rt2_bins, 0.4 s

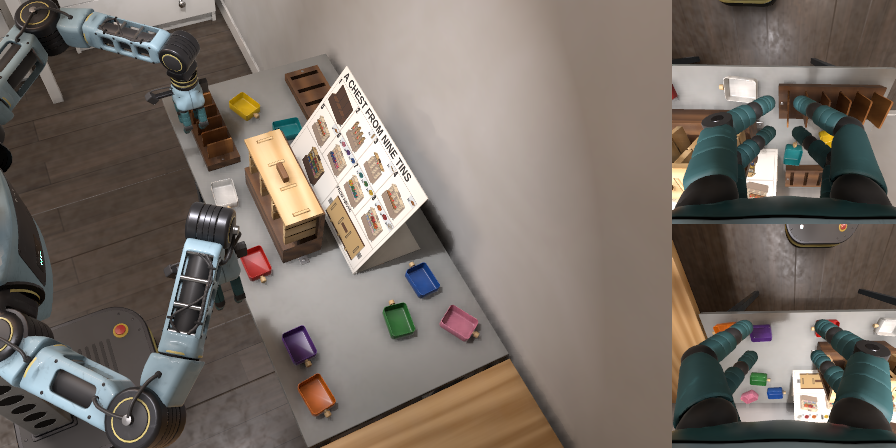R 423 -230 291, 0 0 -100, 0 100 0, 60, tips 19 -38 131, 19 38 131, -19 38 131, -19 -38 131. L 504 244 201, -1 0 -100, -1 100 0, 17, tips 19 17 131, 19 -16 131, -19 -17 131, -19 17 131. Base. Camera 341 -724 1352, 27 43 -86, 91 -41 8

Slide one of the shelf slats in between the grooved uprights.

0 128 128 128 128 128 128 118 128 128 128 128 128 128 128 128 128 128 128 128 162 134 81 128 128 128 216 128 128 128 128 128 128 128 128 128 128 128 128 128 128 128
